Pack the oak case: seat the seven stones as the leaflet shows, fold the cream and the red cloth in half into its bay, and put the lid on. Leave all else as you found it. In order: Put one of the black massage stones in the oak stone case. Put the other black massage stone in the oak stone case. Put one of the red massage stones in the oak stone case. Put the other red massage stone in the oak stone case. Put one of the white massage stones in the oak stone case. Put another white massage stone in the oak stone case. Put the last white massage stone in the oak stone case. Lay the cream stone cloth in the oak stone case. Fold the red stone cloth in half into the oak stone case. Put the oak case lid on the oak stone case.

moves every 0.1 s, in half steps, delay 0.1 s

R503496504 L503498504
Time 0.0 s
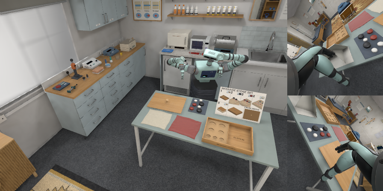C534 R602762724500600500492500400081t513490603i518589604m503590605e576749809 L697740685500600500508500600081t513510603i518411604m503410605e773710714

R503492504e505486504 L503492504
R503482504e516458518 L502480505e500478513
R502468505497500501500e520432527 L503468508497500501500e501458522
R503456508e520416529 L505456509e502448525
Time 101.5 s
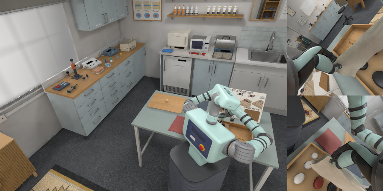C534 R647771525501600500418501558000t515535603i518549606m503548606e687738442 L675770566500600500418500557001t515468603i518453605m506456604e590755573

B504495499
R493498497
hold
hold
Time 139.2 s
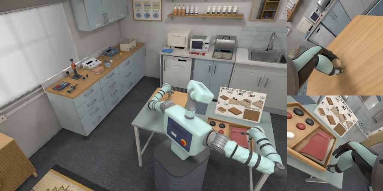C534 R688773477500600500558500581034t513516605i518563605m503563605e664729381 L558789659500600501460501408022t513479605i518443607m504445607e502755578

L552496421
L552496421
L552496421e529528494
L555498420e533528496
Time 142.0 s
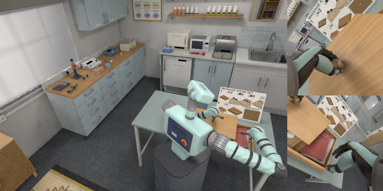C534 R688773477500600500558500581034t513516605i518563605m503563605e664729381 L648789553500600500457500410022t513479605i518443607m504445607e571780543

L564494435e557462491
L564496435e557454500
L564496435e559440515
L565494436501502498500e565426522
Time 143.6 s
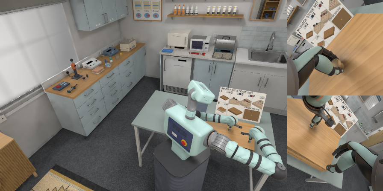C534 R688773477500600500558500581034t513516605i518563605m503563605e664729381 L675794529500600499457500410023t513479605i518443607m504445607e596758537

L498506499502494501500e508482515
L498502499
hold
hold
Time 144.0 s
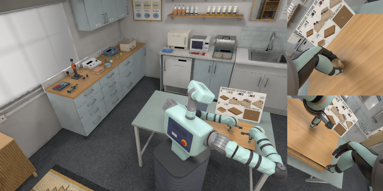C534 R688773477500600500558500581034t513516605i518563605m503563605e664729381 L675795529500600500460500408022t513479605i518443607m504445607e597756538

hold
L497498496501502498500
L497500496
L495500496500502500500
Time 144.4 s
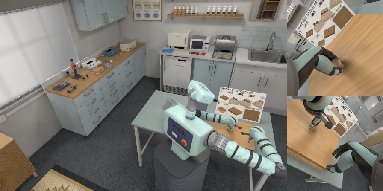C534 R688773477500600500558500581034t513516605i518563605m503563605e664729381 L675795529501600500459501409022t513479605i518443607m504445607e597756538

L495504496
L497510496
L497514496
L495514496
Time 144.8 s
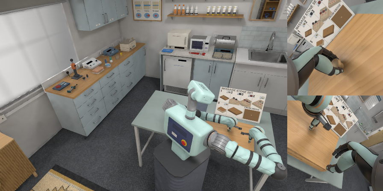C534 R688773477500600500558500581034t513516605i518563605m503563605e664729381 L675798529501600500459500409023t513479605i518443607m504445607e597757539

L494508493
L493504488
L492504485
L492504485t499497499
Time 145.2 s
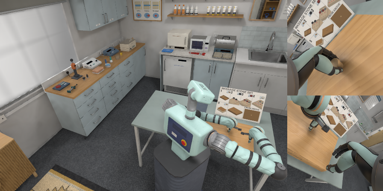C534 R688773477500600500558500581034t513516605i518563605m503563605e664729381 L674800529501600500459501409021t513477605i518443607m504445607e596758538

L493502490t499497498
L496502494t499498498
hold
Lt500496499
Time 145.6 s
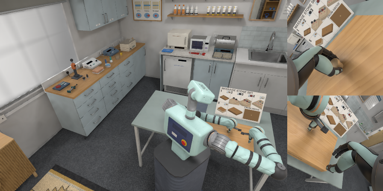C534 R688773477500600500558500581034t513516605i518563605m503563605e664729381 L674800528501600500459501409021t512477604i518443607m504445607e596758538

Lt500494499
hold
L498498495t499499501i500502500m500504499
Lt499500500i500501500m500501500
Lt500500499i500499500m500499500
L495498496t500501499i500499500m500499500
Lt500502500i500498500m500498500
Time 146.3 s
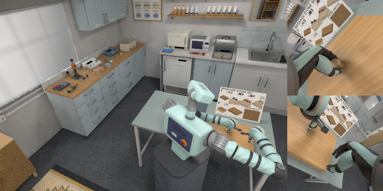C534 R688773477500600500558500581034t513516605i518563605m503563605e664729381 L674800528501600500459501409023t512478604i518441607m503443608e596758538

L497498496t500503500i500498499m500498499
Lt500506501i500494499m501494499
L497496496t501511500i499490498m500489498
L497492496t501511501m500490499
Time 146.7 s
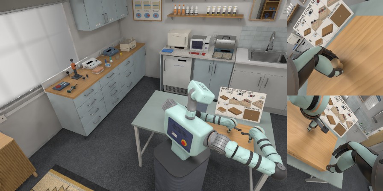C534 R688773477500600500558500581034t513516605i518563605m503563605e664729381 L674800528501600500459500409032t512482604i518437606m504439607e596758538

R500500496 L496470498t500507500m500494499
L497444501499500502500t500502500i500499500
L501426516
L504420535e511464534
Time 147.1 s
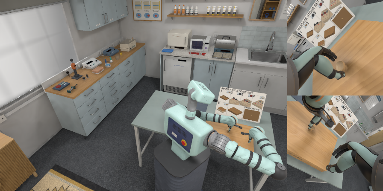C534 R688773477500600500558500581034t513516605i518563605m503563605e664729381 L674792529500600499458500409047t513490605i518430605m504431606e597757538

L508428554i500501500m500501500e509458546
L509440566
L508450563
L508460550
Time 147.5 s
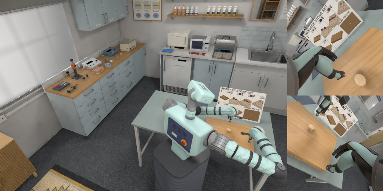C534 R688773477500600500558500581034t513516605i518563605m503563605e664729381 L677777542500600499459500409046t513490605i518431605m504431606e598751545

L502478525
L498490504
hold
hold
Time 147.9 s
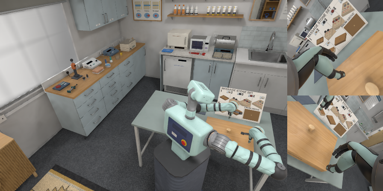C534 R688773477500600500558500581034t513516605i518563605m503563605e664729381 L678773548500600500459500409046t513490605i518431605m504432606e599747548

L495500496
hold
L495500496
L494500495
L494500495
hold
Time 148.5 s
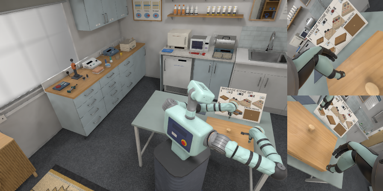C534 R688773477500600500558500581034t513516605i518563605m503563605e664729381 L678773548500600500459500409046t513490605i518431605m504432606e599747548

hold
hold
hold
hold
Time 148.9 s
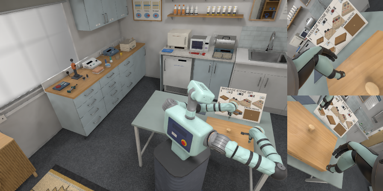C534 R688773477500600500558500581034t513516605i518563605m503563605e664729381 L677773548500600500459500409046t513490605i518431605m504432606e599747548

hold
hold
hold
hold
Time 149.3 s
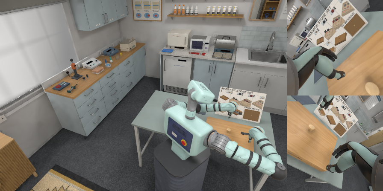C534 R688773477500600500558500581034t513516605i518563605m503563605e664729381 L677773548500600500459500409046t513490605i518431605m504432606e599747548

done
